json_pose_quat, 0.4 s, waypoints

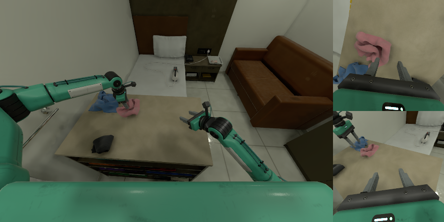R 515 -112 1004, 70 51 -50, 59 -81 0, 60. L 658 271 953, 12 -4 -99, -97 -21 -11, 53. Base. Head 0 50. Camera 132 1 1504, 64 0 -77, 0 -100 0
{"right": {"position": [0.515, -0.112, 1.004], "rotation": [0.157, -0.824, -0.269, -0.474], "gripper": 0.060}, "left": {"position": [0.658, 0.271, 0.953], "rotation": [0.022, -0.775, 0.628, -0.063], "gripper": 0.053}, "base": [0.000, 0.000, 0.000], "head": [0.000, 0.872]}

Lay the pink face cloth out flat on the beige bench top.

{"left": {"position": [0.649, 0.269, 0.937], "rotation": [-0.016, -0.844, 0.522, -0.119], "gripper": 0.050}}
